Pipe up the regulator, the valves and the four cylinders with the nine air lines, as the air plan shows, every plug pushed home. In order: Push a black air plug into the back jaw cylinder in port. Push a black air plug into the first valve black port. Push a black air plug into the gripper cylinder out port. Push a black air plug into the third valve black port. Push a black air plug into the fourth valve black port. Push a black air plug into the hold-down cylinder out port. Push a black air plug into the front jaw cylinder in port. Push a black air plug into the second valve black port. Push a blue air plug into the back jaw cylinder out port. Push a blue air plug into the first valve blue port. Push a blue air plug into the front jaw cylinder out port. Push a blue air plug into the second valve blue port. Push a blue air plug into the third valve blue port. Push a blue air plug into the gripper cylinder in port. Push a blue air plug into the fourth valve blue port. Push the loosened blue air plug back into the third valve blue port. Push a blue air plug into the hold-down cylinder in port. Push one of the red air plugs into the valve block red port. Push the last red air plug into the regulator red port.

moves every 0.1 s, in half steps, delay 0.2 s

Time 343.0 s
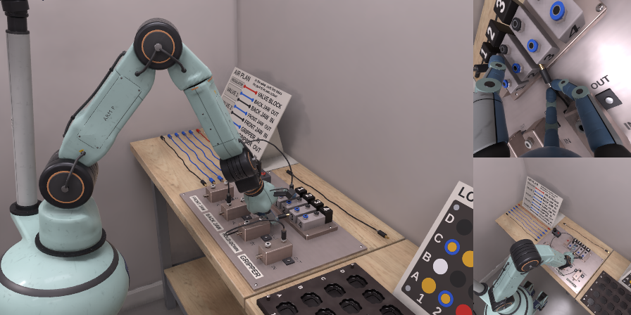C526 R524680530542584534435554446055t500414646i507504648m489505648e455551508

R500488496507506491500i498499499
R500490496507506491500i495498499
R498492498507506491500
R500492498507506489500
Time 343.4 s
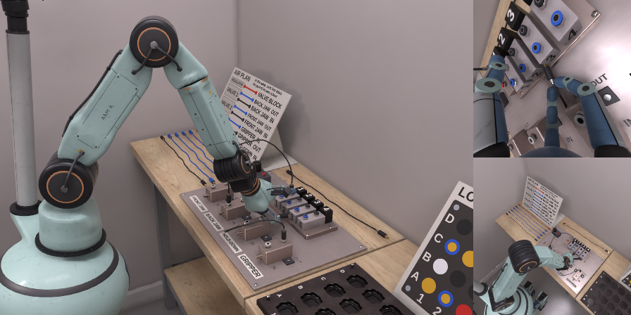C526 R523677529549579537437561452056t500414646i511505647m492505647e454550507

R500492498507506489500i497499499
R500492496507506489500
R500494498507506491500
R502496498505504493500
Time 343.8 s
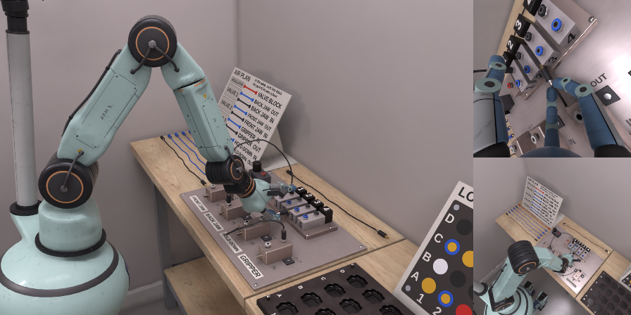C526 R523675528556573538440568458055t500414646i509505647m491504647e453549506

hold
hold
hold
hold
